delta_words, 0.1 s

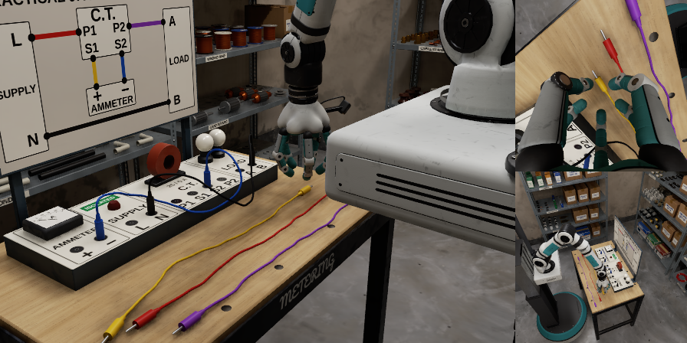R 96 404 1065, 4 100 7, -50 8 -86, 49, tips 0 -33 146, 31 -10 146, 19 26 147, -19 26 146, -31 -10 146. Base. Camera 1267, 0 36 93, 100 1 0

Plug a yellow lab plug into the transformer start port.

R right 1 down 4 near 1 tipaway 0 open 1t500500500i500500500m500500499r500500500l500500500
